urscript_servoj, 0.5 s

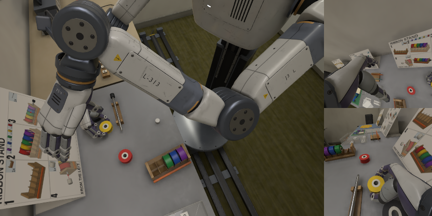R joints 38 30 -45 34 112 -67 -54, 547 -250 20, -38 52 -77, 81 59 0, 51, tips 16 13 124, 24 79 125, 6 79 125, -10 41 64, -21 39 58. L joints 67 -8 -42 80 15 -108 45, 621 -65 438, 0 0 -100, -100 0 0, 96, tips 15 12 123, 21 -106 124, 4 -106 125, -13 -107 122, -28 -104 102. Torso joints 800. Base. Camera 614 187 814, -34 -33 -88, -65 76 -4
servoj([0.6686, 0.5197, -0.7787, 0.5875, 1.9616, -1.1643, -0.9504]) # right
rq_move(120) # right
set_thumb([0.016, 0.013, 0.124]) # right
set_index([0.024, 0.079, 0.125]) # right
set_middle([0.006, 0.079, 0.125]) # right
set_ring([-0.010, 0.041, 0.064]) # right
set_little([-0.021, 0.039, 0.058]) # right
servoj([1.1756, -0.1383, -0.7258, 1.3965, 0.2616, -1.8777, 0.7815]) # left
rq_move(0) # left
set_thumb([0.015, 0.012, 0.123]) # left
set_index([0.021, -0.106, 0.124]) # left
set_middle([0.004, -0.106, 0.125]) # left
set_ring([-0.013, -0.107, 0.122]) # left
set_little([-0.028, -0.104, 0.102]) # left
set_torso([0.800])
set_base([0.000, 0.000, 0.0000])

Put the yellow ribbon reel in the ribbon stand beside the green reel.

servoj([0.6304, 0.6521, -0.8727, 0.9881, 1.8753, -1.0015, -0.7261]) # right
rq_move(161) # right
set_thumb([0.016, 0.028, 0.122]) # right
set_index([0.023, 0.070, 0.124]) # right
set_middle([0.006, 0.070, 0.123]) # right
set_ring([-0.010, 0.041, 0.058]) # right
set_little([-0.020, 0.040, 0.054]) # right
servoj([1.1722, -0.1362, -0.7265, 1.3984, 0.2613, -1.8756, 0.7817]) # left
set_torso([0.801])
set_base([0.000, 0.000, 0.0002])
